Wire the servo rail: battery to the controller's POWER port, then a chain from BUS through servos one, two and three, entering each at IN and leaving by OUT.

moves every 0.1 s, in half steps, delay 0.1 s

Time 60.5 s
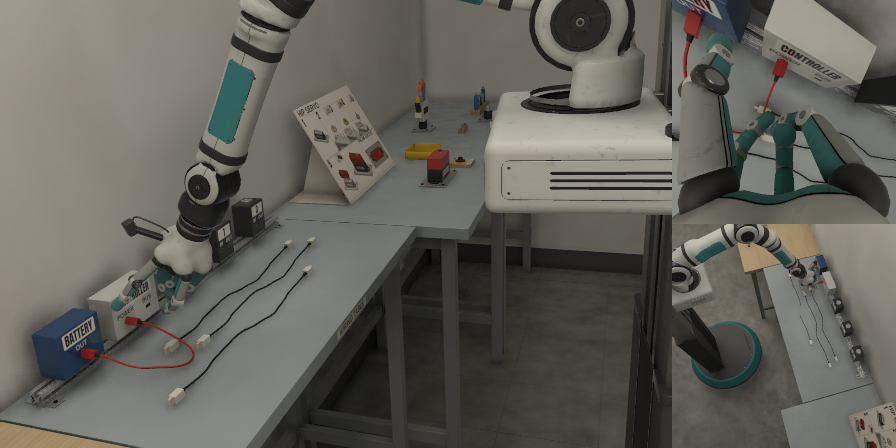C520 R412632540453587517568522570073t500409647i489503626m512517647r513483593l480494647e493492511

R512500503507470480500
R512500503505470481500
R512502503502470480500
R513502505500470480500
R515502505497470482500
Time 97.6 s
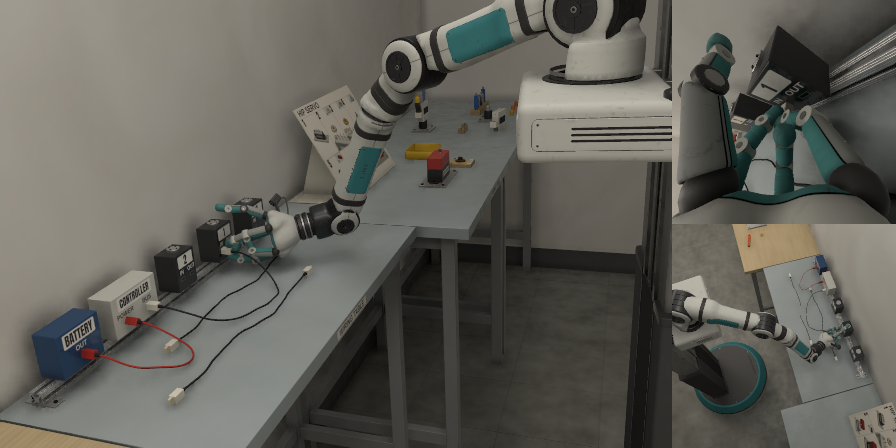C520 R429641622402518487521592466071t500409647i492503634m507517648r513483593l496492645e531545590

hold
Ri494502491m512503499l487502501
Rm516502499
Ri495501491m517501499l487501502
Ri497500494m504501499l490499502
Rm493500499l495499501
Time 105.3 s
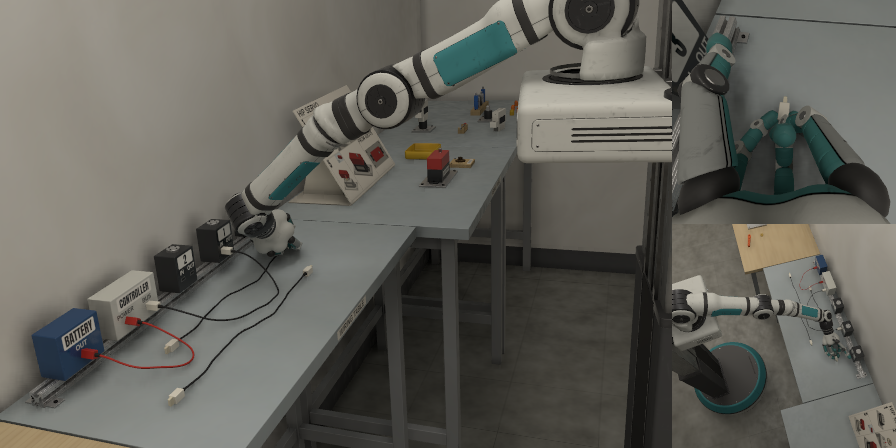C520 R456650649522557579545566440067t500409647i487504623m506511645r513483592l486496646e517555565

hold
Rm504498503l513503497
Rm504494502
Rm503491501
Rm498491498l509503497
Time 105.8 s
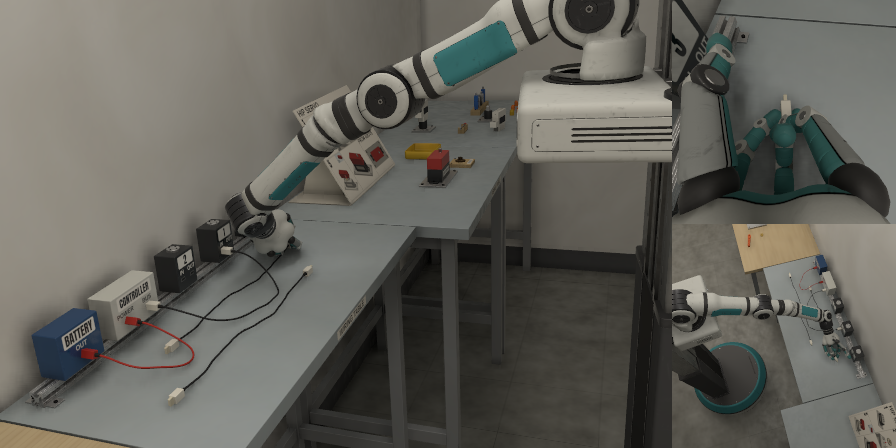C520 R456650649522557579545566440070t500409647i487504623m512511649r513483592l491496646e517555565

Rm491492495l508503497
Rm486496493l509503496
hold
hold
hold
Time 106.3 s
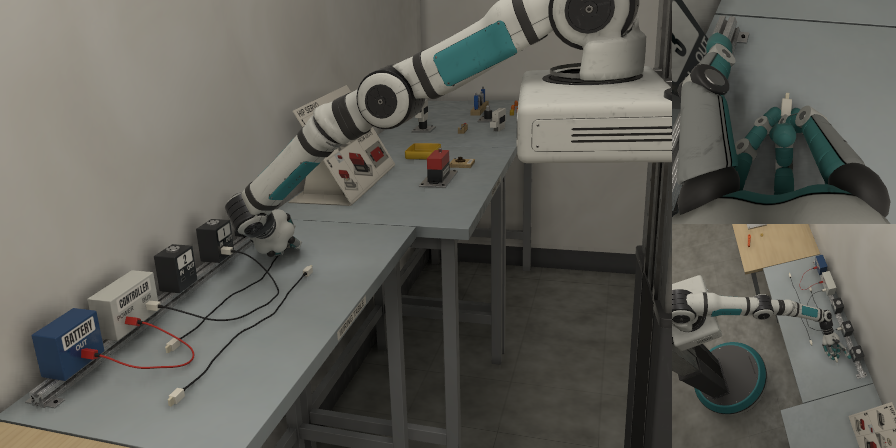C520 R456650649522557579545566440069t500409647i487504623m510510649r513483592l492494648e517555565

hold
R502494499
R504478498501498502500
R506462498502496504500
R518456501504492505500
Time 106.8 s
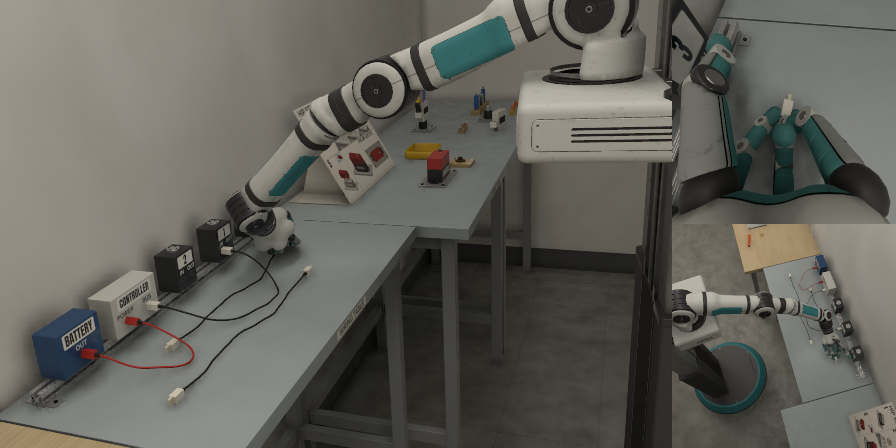C520 R456647649520557580545567441069t500409647i487504623m509511649r513483592l492493648e516550566

R536466509505490507500
R545470514506488508500
R553474519507486510500
R567476524508484509500
R576482531508484509500
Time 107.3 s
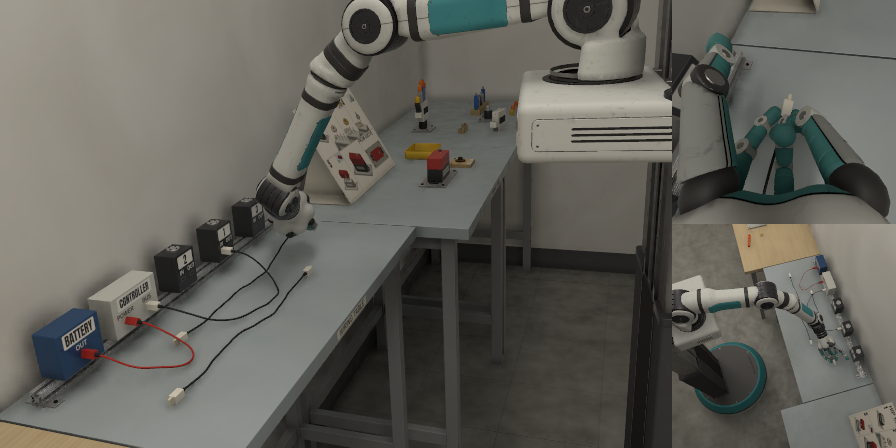C520 R466639653506553585546574450069t500409647i487504623m509511648r513483592l492493648e513524571

R576488535508484509500
R571492539508484509500
R567494541508484509500
R554496540507486510500
R536496535505490507500
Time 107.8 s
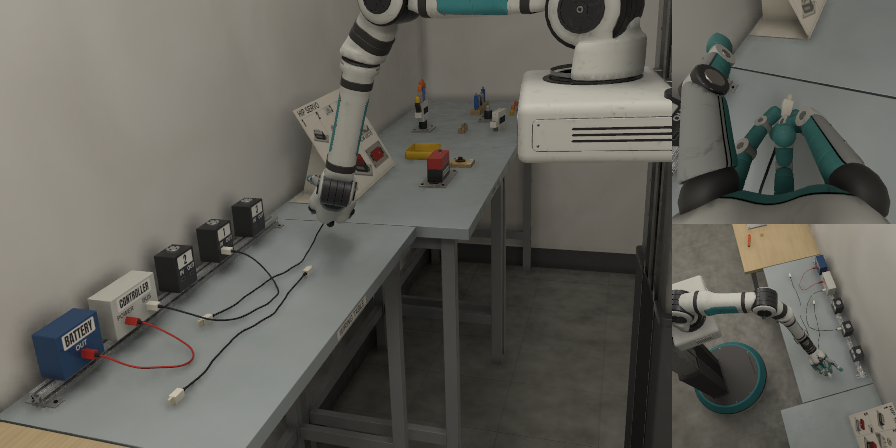C520 R484637664489547588546581463069t500409647i487504623m509511648r513483592l492493648e521513583

R520498522503494503500
R508498509
R503498501
hold
hold
R502494499
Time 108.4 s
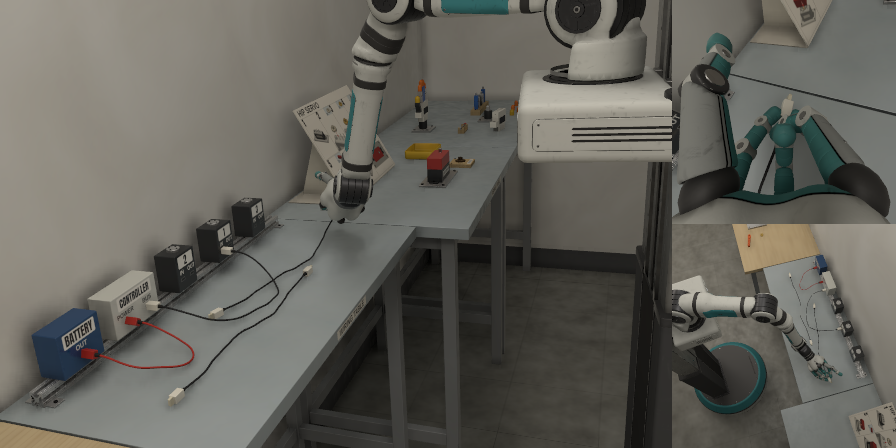C520 R487636668484545588545583466069t500409647i487504623m509511649r513483592l492493648e525513588

R502482499
R502468499
R502464499
R502466499
R502480499
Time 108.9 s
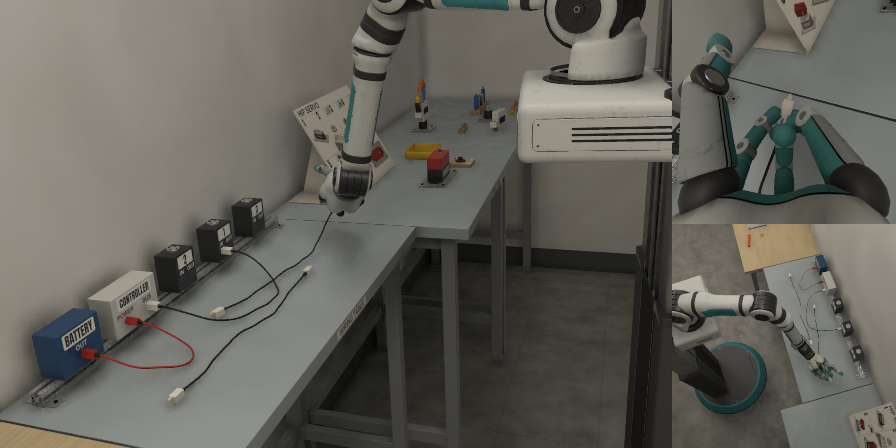C520 R487631668484545588545583466069t500409647i487504623m509511649r513483592l492493648e526508588

hold
hold
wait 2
R501498497
hold
hold
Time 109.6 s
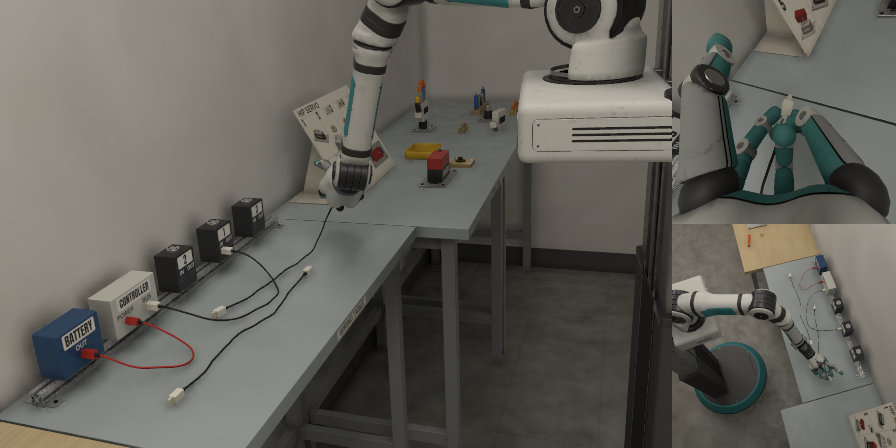C520 R487629668484545588545583466069t500409647i487504623m509511649r513483592l492493648e526506588

hold
R501498497
R498498496 B500499500
R497498493 B499497500
R496498491 B498495500
R495498489 B498493500
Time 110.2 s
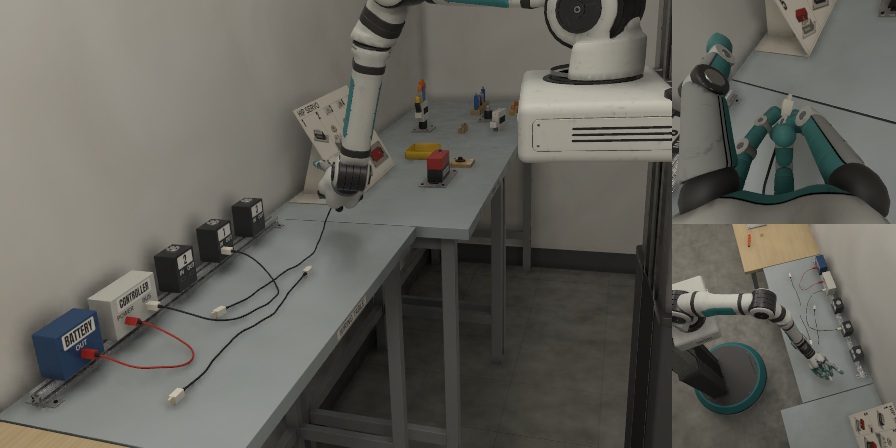C520 R487629667484545588545583466069t500409647i487504623m509511649r513483592l492493648e526506588

R494498485 B498491500
R490498482 B497490500
R490498481 B497489500
R491498478 B497488500
R487498475 B496487500
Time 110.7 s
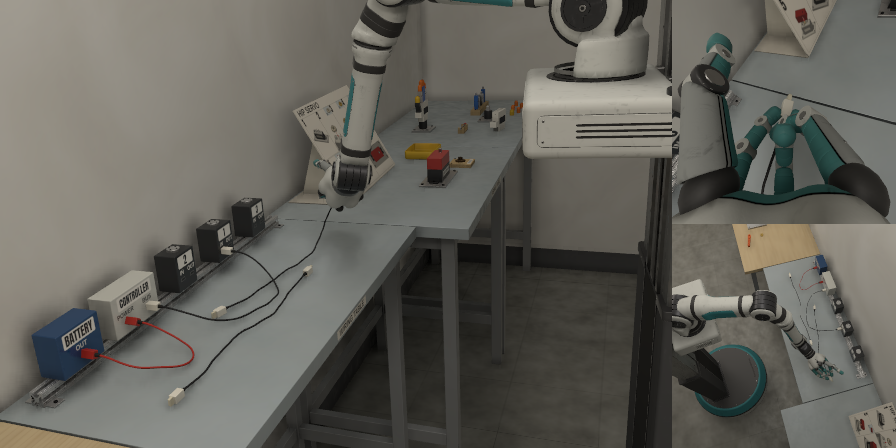C520 R487629668484545588545583466069t500409647i487504623m509511649r513483592l492493648e526506589

R485498476 B496487499
R486498473 B496486499
R486498471 B496485500
R484498472 B495484500
R485498474 B495484500
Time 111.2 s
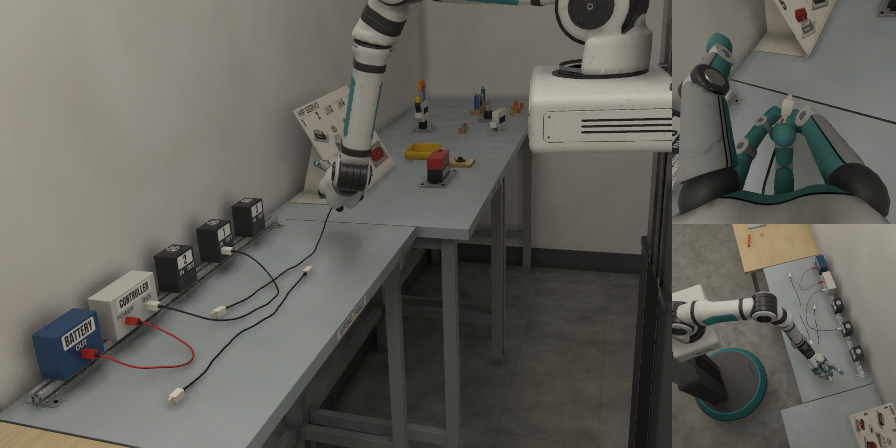C520 R487629667484545588545583466069t500409647i487504623m509511649r513483592l492493648e527506592

R486498473 B495484500
R486498471 B496485500
R484498472 B496485500
R485498474 B496486500
R487498475 B496486500
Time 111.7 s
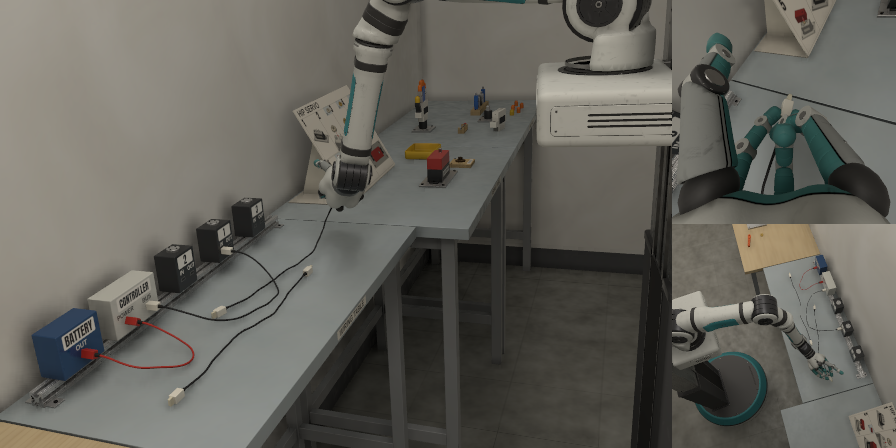C520 R487629668484545588545583466069t500409647i487504623m509511649r513483592l492493648e528506594

R489498479 B496487499
R490498481 B496488500
R490498482 B497490500
R492498482 B498491500
R494498485 B498492500
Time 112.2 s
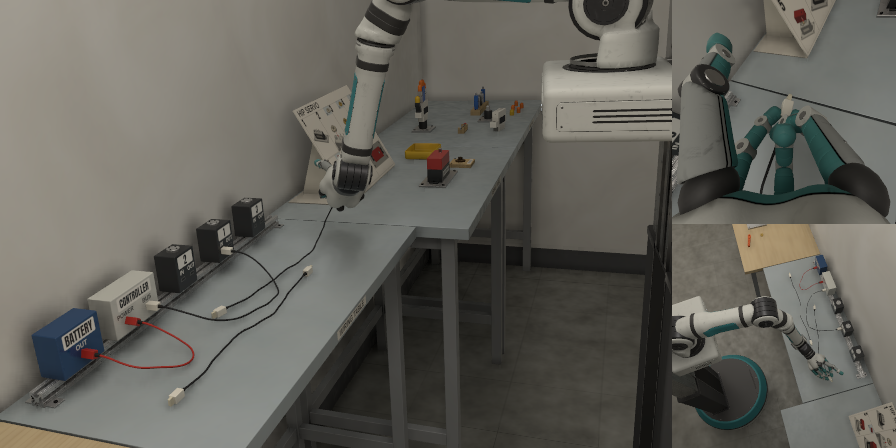C520 R488629668484545588545583466069t500409647i487504623m509511649r513483592l492493648e530506596

R495498489 B498494500
R497498493 B499496500
R498496494 B499497500
hold
R502498499
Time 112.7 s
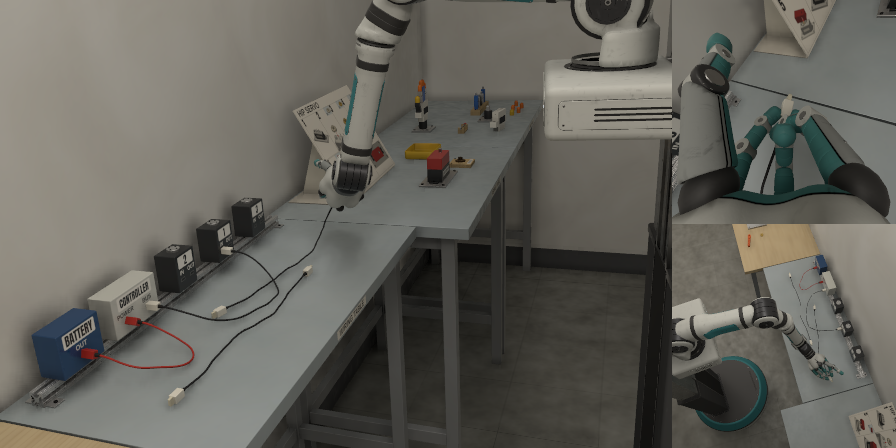C520 R487629668484545588545583466069t500409647i487504623m509511649r513483592l492493648e530506597

hold
hold
hold
R494496492488502498500
R488492481475502498500
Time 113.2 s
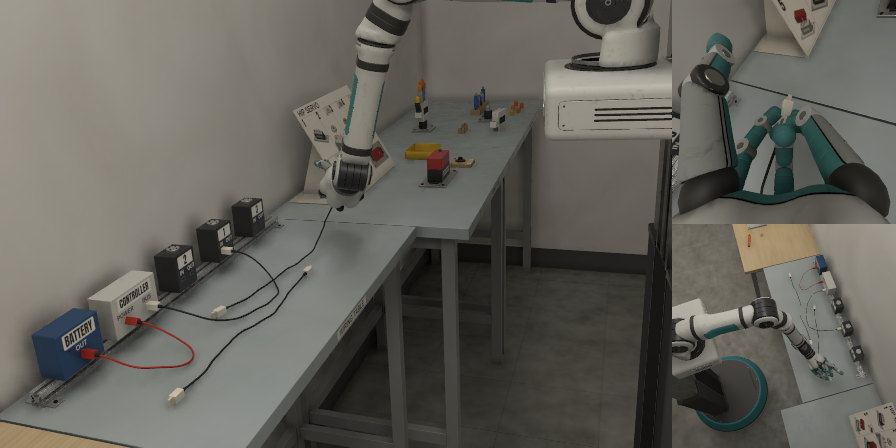C520 R487629668485546588545582465069t500409647i487504623m509512649r513483592l492493648e530506597

R482492477466502497500
R481496475462500499500
R478496474462500503500
R480496474463500505500
R481498475462498507500
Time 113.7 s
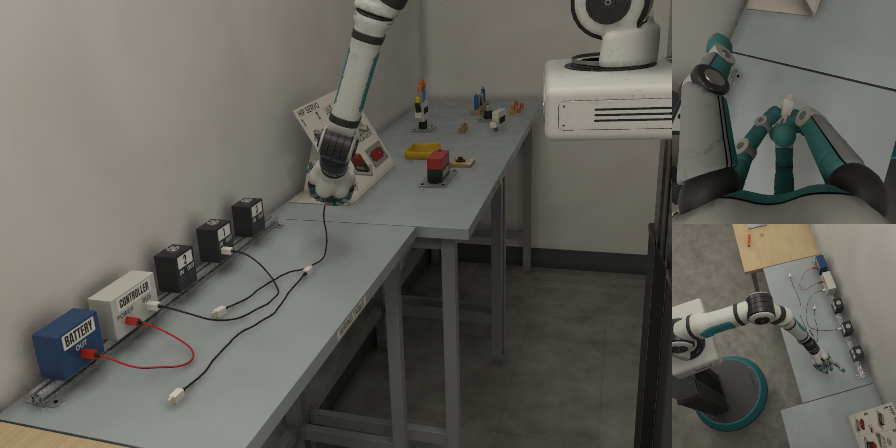C520 R482629661486571569545567441069t500409647i487504623m509512649r513483592l492493648e533495596

R482500477463496509500
R480500478465490510500
R479500476468484511500
R482500477471480512500
R482502477475474513500
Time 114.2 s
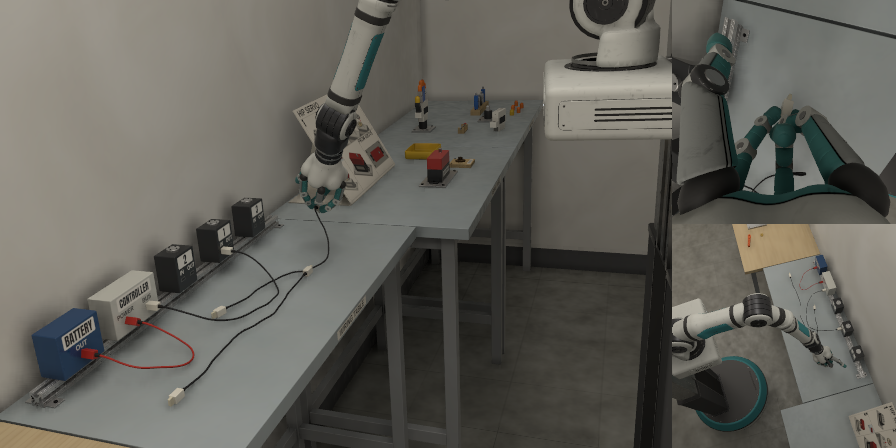C520 R475630653474587542547549427069t500409647i487504623m509512649r513483592l492493648e537489600

R482504477477472512500
R484504477479470513500
R482504477480470515500
R482504477482472519500
R480504478481474521500
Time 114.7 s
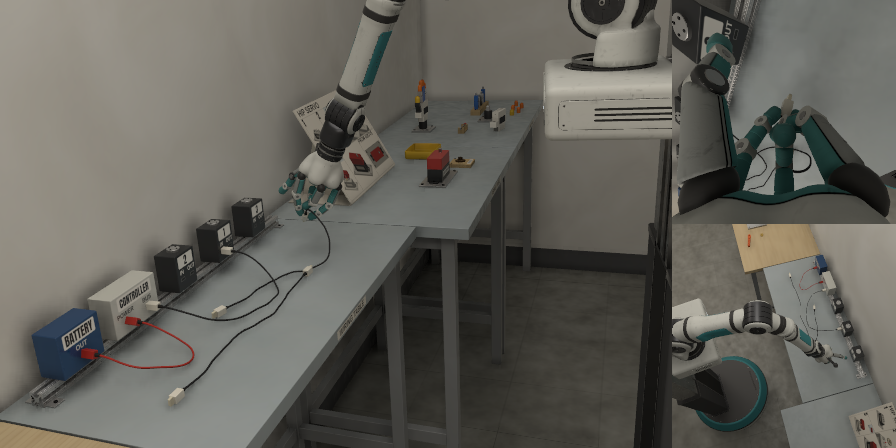C520 R469631646456589514561541432069t500409647i487504623m509512649r513483592l492493648e541489605

R480506478480478524500
R479508476479486526500
R479508476478492529500
R477508477479494533500
R477508477482496534500
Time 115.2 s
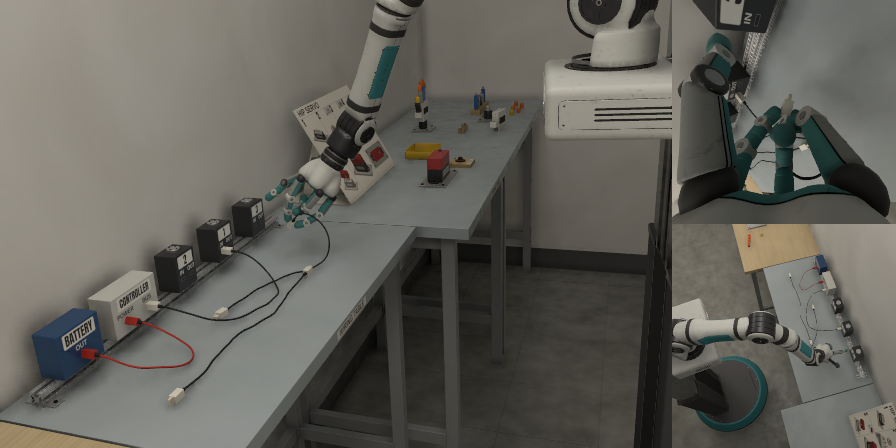C520 R462633639436576491561543433069t500409647i487504623m509512649r513483592l492493648e542496612

R477510477484498535500
R477512477487498536500
R477512477490498537500
R475512478492500538500
R474512479497502538500
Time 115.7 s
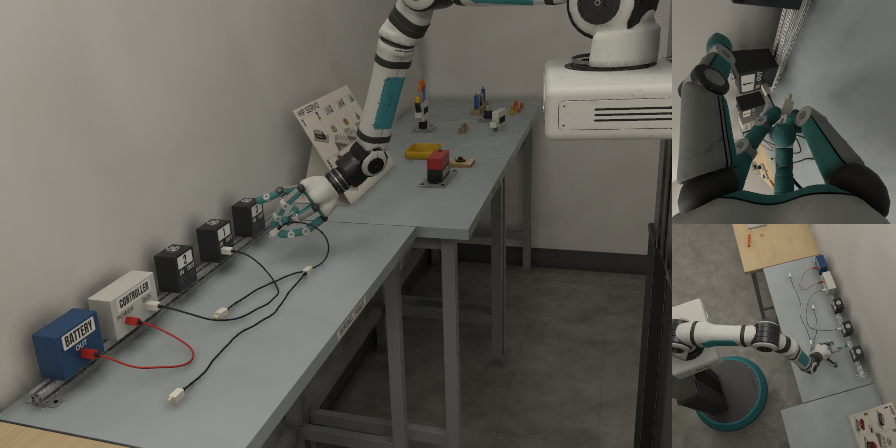C520 R454635633415550480547552429069t500409647i487504623m509512649r513483592l492493648e542510616

R474514479499502539500
R473514481501502539500
R473514483505502537500
R472514486509502537500
R471518488511502537500
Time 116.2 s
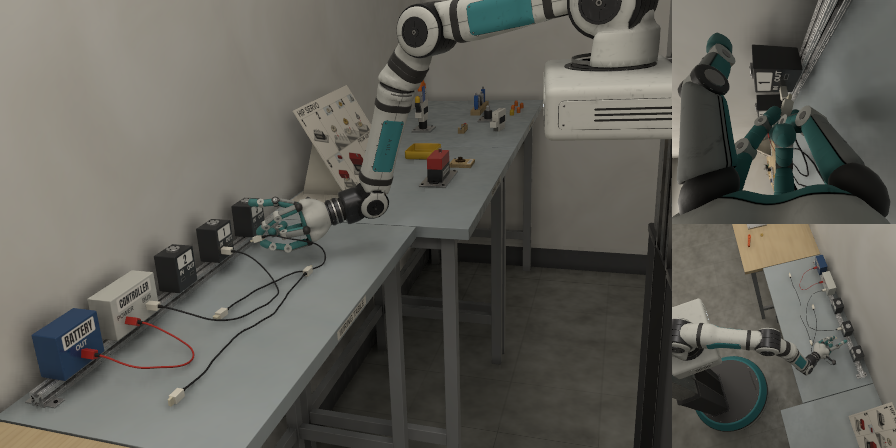C520 R446638628403518482526566429069t500409647i487504623m509512649r513483592l492493648e540532614

R473516492511502532500
R478514499511502526500
R485510500508500518500
R491506499505500511500
R496508500503500507500m497497496
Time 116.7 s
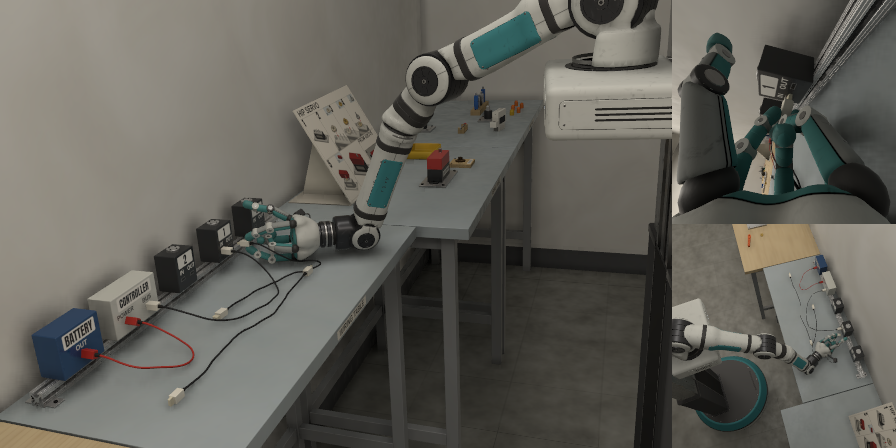C520 R439640627402497483509576435069t500409647i487504623m509512649r513483592l492493648e543554607

Rm496496495
Rm495494494
Rm491491492
R502508499499500507500m489488491
R500508500500498506500m487486490
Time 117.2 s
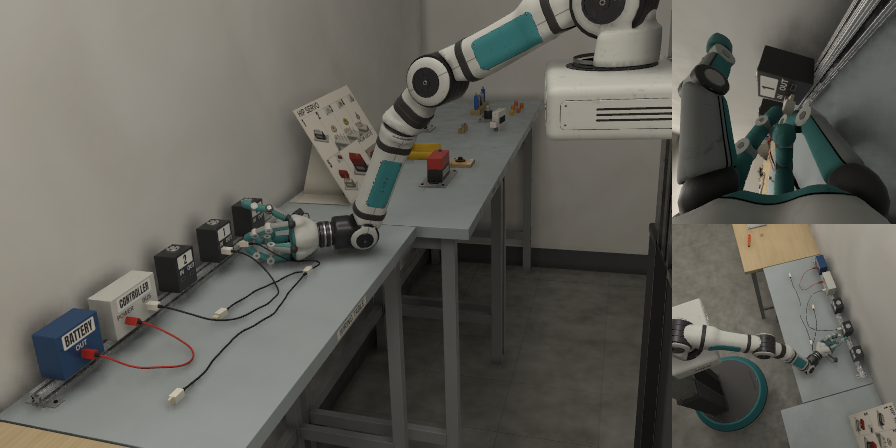C520 R439640627401497483509577436069t500409647i487504623m509512647r513483592l494493648e543555607

R496510502506494508500
R494510507512490512500
R494512507514488512500
R498512505511490511500
hold
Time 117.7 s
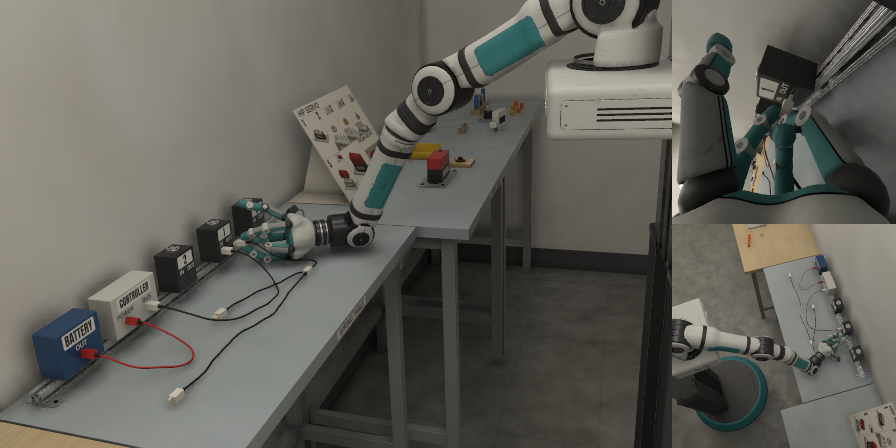C520 R437640628403497477511582444068t500409647i487504622m508510646r513483592l492492648e545559607

hold
hold
Rm499500501l505509495
Rl505511494
Rm497499500
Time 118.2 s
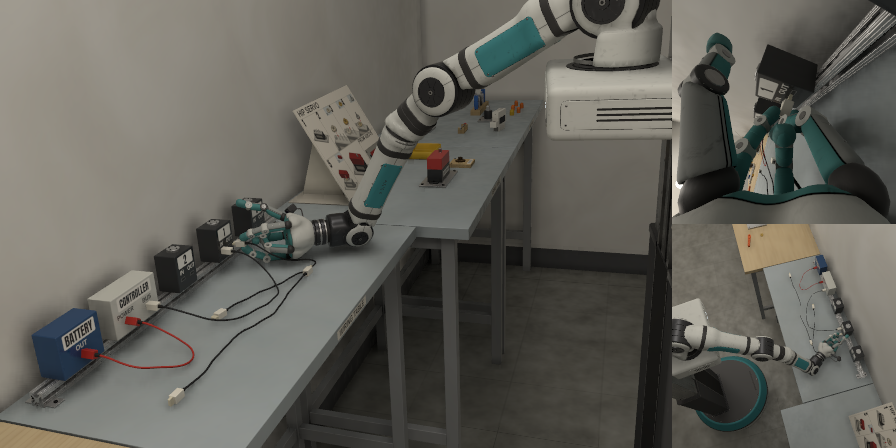C520 R436641628403498477512583445069t500409647i487504622m509512648r513483592l492494648e545560607

Rm494495497
Rm490491494l505506496
Rm490490493l505506495
hold
hold
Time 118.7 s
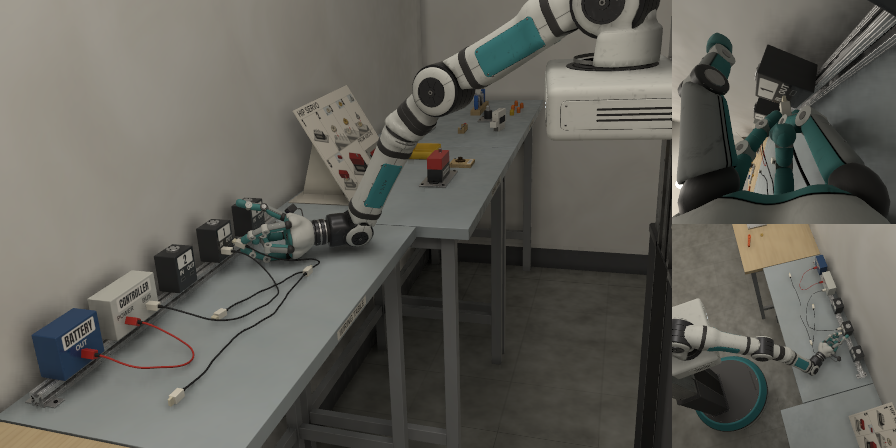C520 R436641628403498477512583445070t500409647i487504622m510513649r513483592l490499646e545560607

hold
R506510504491496504500
R505510507484496498500
R505510507479496491500
R506508508477494486500
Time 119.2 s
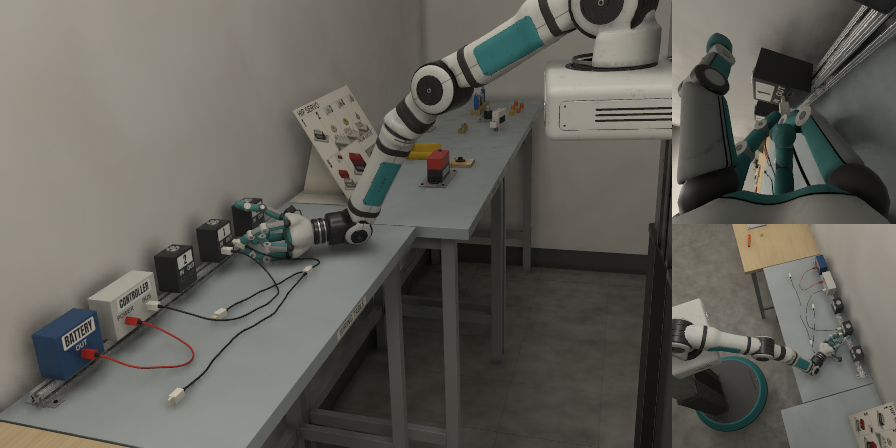C520 R436641629403501476516578439070t500409647i487504622m509512649r513483592l489499646e545559607

R506506508476494484500
R505502507478496483500l510506494
R503502503483498485500
R503500501490498491500m491493494
R501498502496500495500l509506494
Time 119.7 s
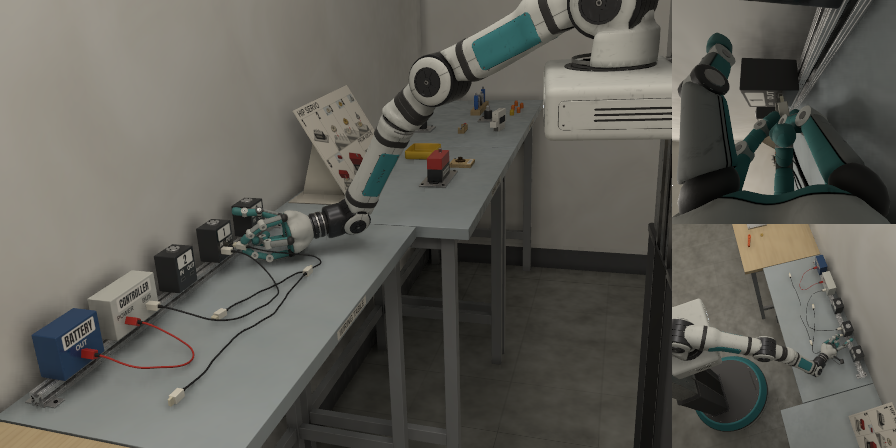C520 R436643631405511472528562427069t500409647i487504622m509511648r513483592l488499647e545555609

R502498499499500498500l508507494
R502496499
hold
hold
R502498499
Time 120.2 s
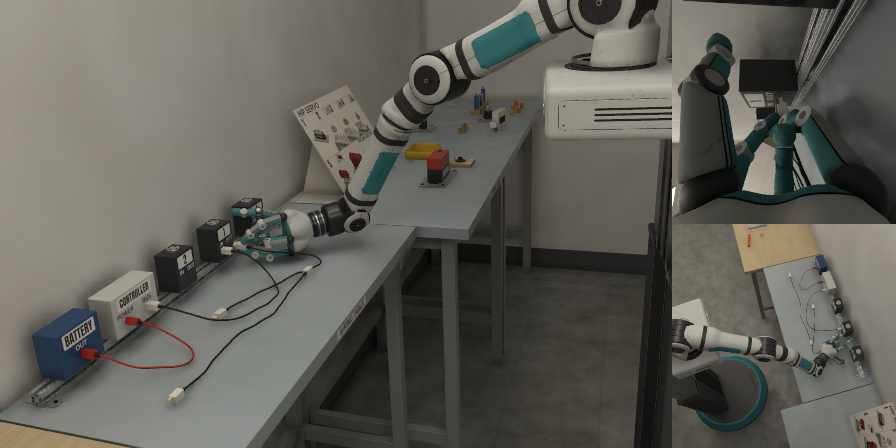C520 R436643631405512472530561426069t500409647i487504622m509511648r513483592l487501647e544554610

R502502499
R504506500
R507510501
R508514503
R508516503m492492494
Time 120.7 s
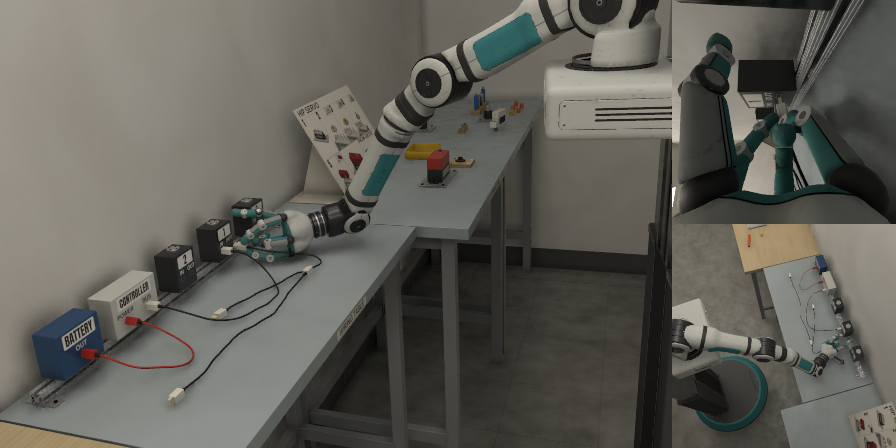C520 R436643631405512472529561426067t500409647i487504622m506510647r513483592l485500647e545556609

hold
Rm495492494
hold
hold
R510500498506500504500
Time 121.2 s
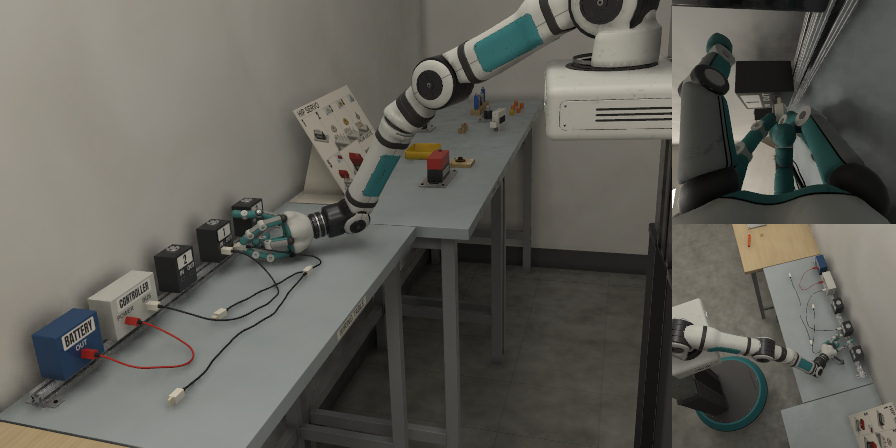C520 R436644631405513472530560426065t500409647i487504622m503509647r513483592l482499649e545557609

R511490495514500507500
R512482493519500509500
R511476489522500510500m492495495l511506494
R508478488524500510500l508505495
R506488489526500511500m490495494l507505495
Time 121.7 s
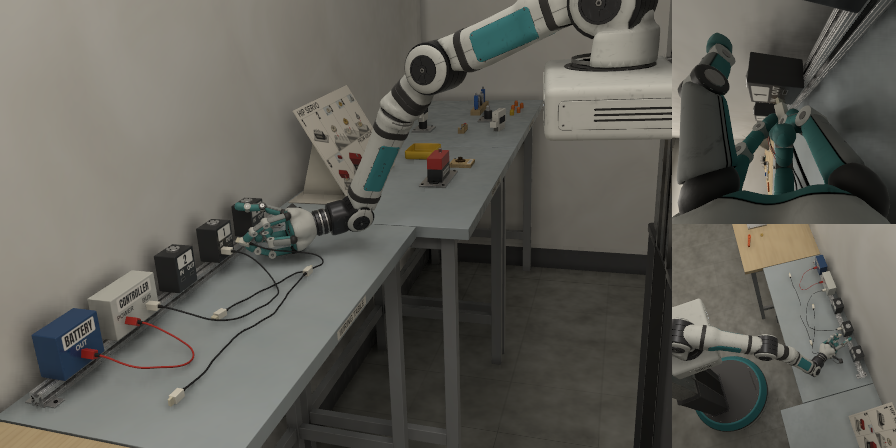C520 R438641630404511474525572435066t500409647i487504622m507507647r513483592l484501648e543550611

R507494491524500510500l506505495
R505494491518500506500m491495495
R504494494511500506500
R505496496509500505500
hold
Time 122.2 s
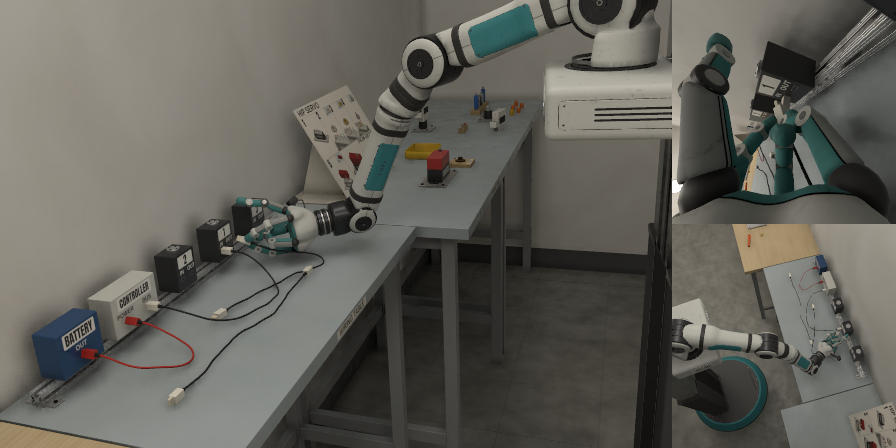C520 R439639628403508476520583449065t500409647i487504622m506507646r513483592l481503647e542547611

hold
hold
Rl512494499
Rl520492495
Rl519496494
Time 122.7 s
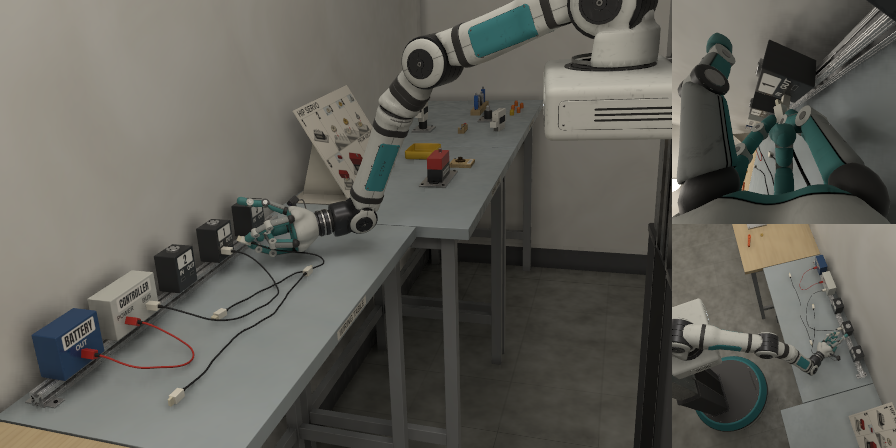C520 R439639628403508476519584450065t500409647i487504622m506507646r513483592l482499649e542547611

Rl515505493
Rm493494495l508511494
Rm494492495l506512495
Rm494491494
hold
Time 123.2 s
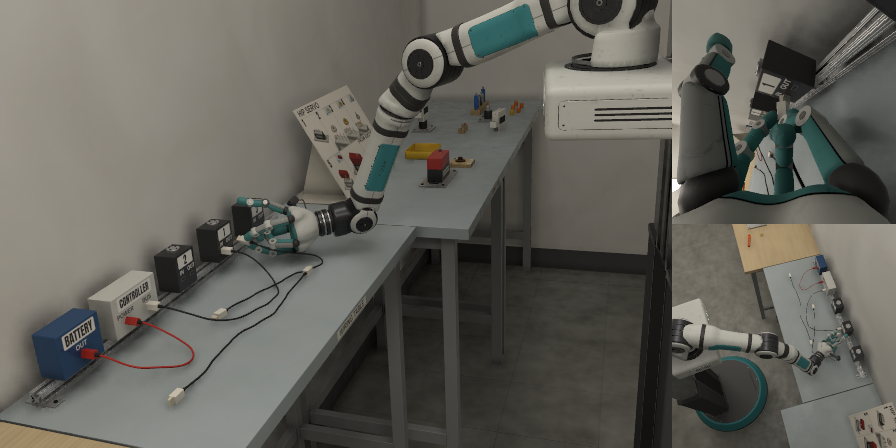C520 R439639628403508476519584450066t500409647i487504622m508506647r513483592l485499649e542547611

hold
hold
hold
Rm504506500l510496497
Rm506509501l520496490
